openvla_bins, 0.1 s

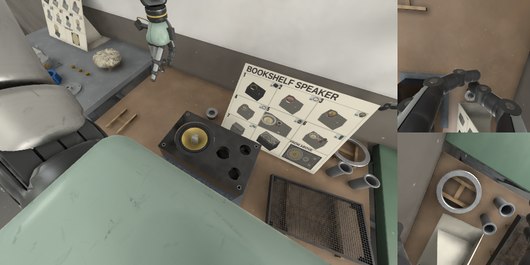R 651 -1 462, 0 52 85, 4 85 -52, 126, tips 0 -95 131, 23 94 134, 0 94 134, -23 94 134. L -122 -261 551, 0 53 85, 51 -73 45, 28, tips 0 16 146, 23 13 137, 0 -29 147, -23 -103 128. Base. Camera 585, 0 -52 -85

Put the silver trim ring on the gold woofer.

128 131 136 127 127 128 255 128 128 128 128 128 128 128 128 128 128 128 128 128 128 128 128 128 128 55 128 128 128 128 128 128 128 128 128 128 128 128 128 128 128
